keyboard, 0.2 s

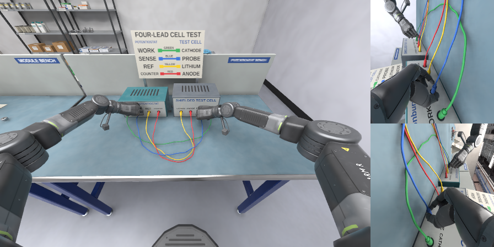R 95 484 570, -2 72 70, -100 0 -3, 2, tips 15 34 124, 17 57 126, 7 45 64, -10 43 57, -22 42 51. L -285 473 591, 2 72 70, -100 0 3, 14, tips 14 -27 124, 16 -67 125, 6 -43 74, -10 -40 66, -21 -39 60. Base. Head 0 40. Camera 522, 0 68 73, 100 0 0

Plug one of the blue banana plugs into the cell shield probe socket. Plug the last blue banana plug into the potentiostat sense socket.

R> a1 r8 s1 x1
